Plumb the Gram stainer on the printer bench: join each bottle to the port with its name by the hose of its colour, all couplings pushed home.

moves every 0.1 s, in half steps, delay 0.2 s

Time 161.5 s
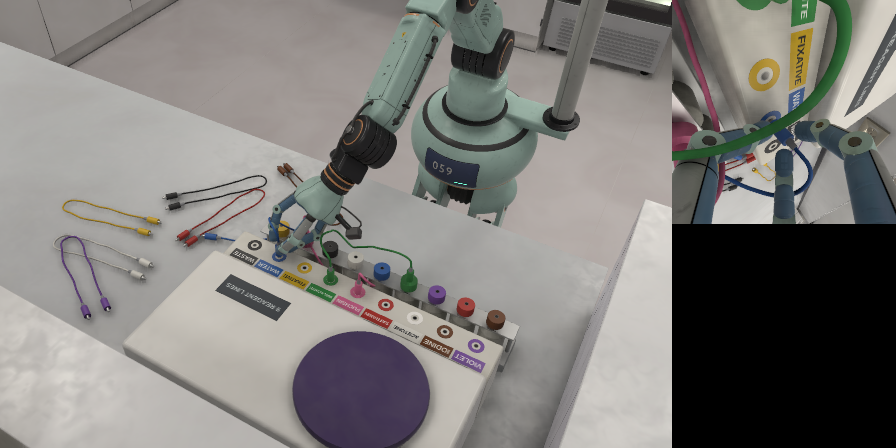C545 R475719457439576476429435472024t500480647i517510647m483510646e553629537

hold
hold
hold
Ri494496500m506496500
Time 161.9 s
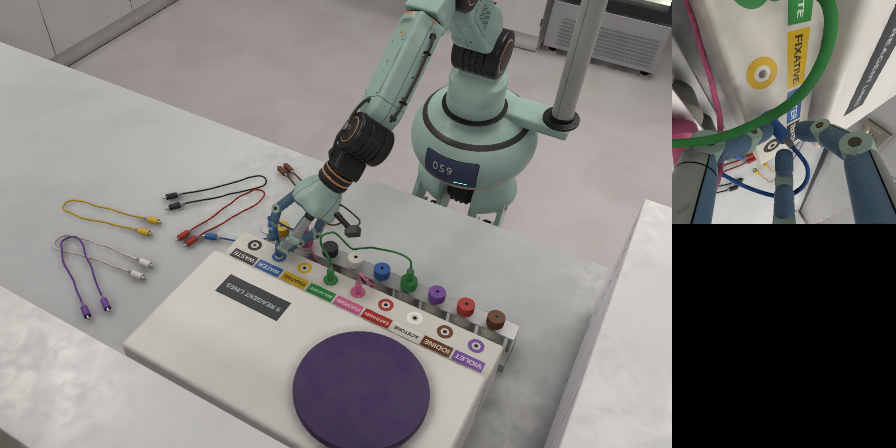C545 R475719457440576476429436472024t500480647i517510647m483510646e553629537

Ri491494497m509494497
Ri490494496m510494496
Ri489494495m510494495
Ri490494495m510495495
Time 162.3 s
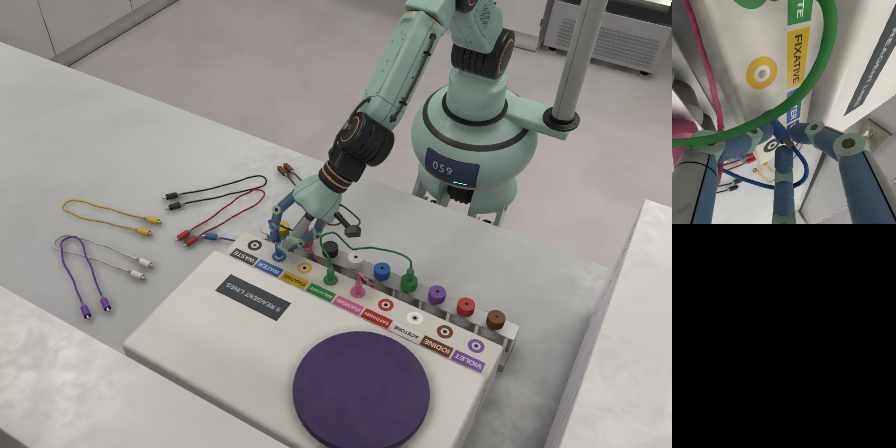C545 R475719457440576476429436472015t500480647i511506646m489506645e553629537

Ri489495494m511496495
hold
Ri490498495
hold
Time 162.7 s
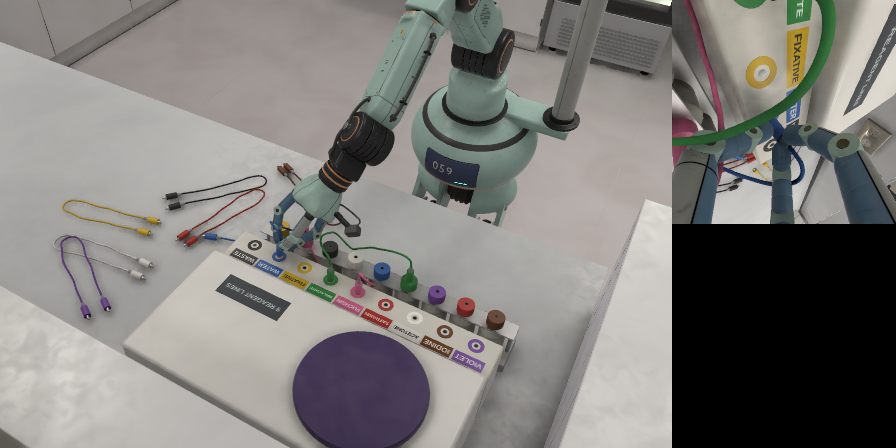C545 R475719457440576476429435472010t500480646i509503644m491503644e553629537

hold
R497502500
R494504500
R494506500
R496506501
R497508500
